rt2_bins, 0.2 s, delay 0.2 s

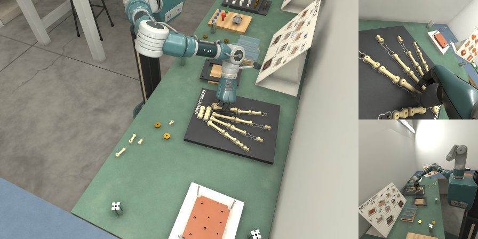R 569 -214 48, -10 0 -100, 55 -84 -5, 0, tips 16 38 124, 16 57 125, 7 45 63, -10 43 56, -22 41 51. Base. Camera 845 -866 877, -38 47 -80, 79 62 -1

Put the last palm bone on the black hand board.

0 128 128 128 128 128 128 255 128 128 128 128 128 128 128 128 128 128 128 128 128 128 128 128 128 128
